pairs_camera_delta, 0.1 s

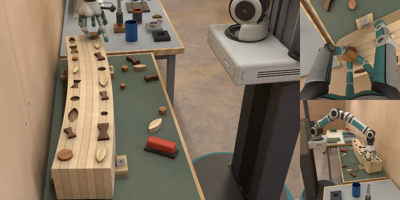R -250 -296 1618, 0 83 56, -91 23 -34, 34, tips 0 -25 146, 91 -30 145, 15 20 146, -15 20 146, -89 -29 145. Base. Camera 826, 0 -83 -56

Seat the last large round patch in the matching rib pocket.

position x=+0 y=+5 z=+2 rotation rx=+0.1 ry=+0.0 rz=+0.0 grip=-14 thumb thumb_x=+0 thumb_y=+16 thumb_z=-8 index index_x=+0 index_y=+0 index_z=+0 middle middle_x=-8 middle_y=-11 middle_z=-6 ring ring_x=+9 ring_y=-12 ring_z=-7 little little_x=+0 little_y=+0 little_z=+0
